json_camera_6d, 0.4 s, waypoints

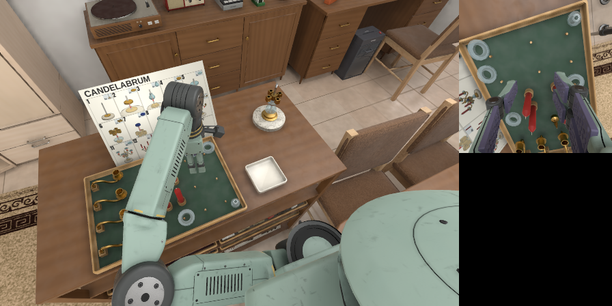R -100 20 687, -2 55 84, 14 83 -54, 52. Base. Camera 763, 2 -55 -83
{"arm": {"position": [-0.100, 0.020, 0.687], "rotation": [0.991, -0.105, 0.087, 0.136, 0.831, -0.539], "gripper": 0.052}, "base": [0.000, 0.000, 0.000]}

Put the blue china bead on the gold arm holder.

{"arm": {"position": [-0.185, 0.104, 0.638], "rotation": [0.998, -0.038, 0.044, 0.056, 0.833, -0.550], "gripper": 0.049}, "base": [0.000, 0.000, 0.000]}
